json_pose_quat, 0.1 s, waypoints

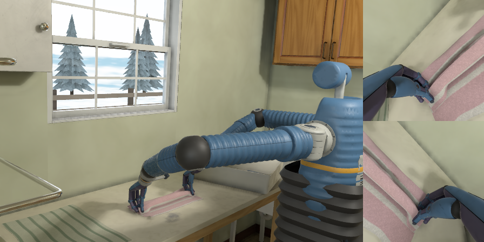R 648 190 18, -10 0 -99, 99 0 -10, 2, tips 15 29 145, 22 47 141, 6 45 143, -11 42 138. L 656 539 18, -10 0 -99, -99 0 10, 2, tips 15 -31 144, 23 -49 142, 6 -47 143, -11 -43 137. Camera -521 1585 703, 66 -73 -16, -73 -68 5
{"right": {"position": [0.648, 0.190, 0.018], "rotation": [0.037, -0.708, -0.705, 0.034], "gripper": 0.002, "thumb": [0.015, 0.029, 0.145], "index": [0.022, 0.047, 0.141], "middle": [0.006, 0.045, 0.143], "ring": [-0.011, 0.042, 0.138]}, "left": {"position": [0.656, 0.539, 0.018], "rotation": [0.037, 0.708, -0.705, -0.035], "gripper": 0.002, "thumb": [0.015, -0.031, 0.144], "index": [0.023, -0.049, 0.142], "middle": [0.006, -0.047, 0.143], "ring": [-0.011, -0.043, 0.137]}}

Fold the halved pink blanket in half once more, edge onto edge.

{"right": {"position": [0.646, 0.189, 0.018], "rotation": [0.036, -0.707, -0.705, 0.034], "gripper": 0.001, "thumb": [0.016, 0.039, 0.144], "index": [0.021, 0.043, 0.139], "middle": [0.006, 0.041, 0.140], "ring": [-0.011, 0.043, 0.138]}, "left": {"position": [0.654, 0.540, 0.018], "rotation": [0.036, 0.708, -0.704, -0.035], "gripper": 0.000, "thumb": [0.016, -0.043, 0.144], "index": [0.022, -0.044, 0.139], "middle": [0.006, -0.043, 0.141]}}
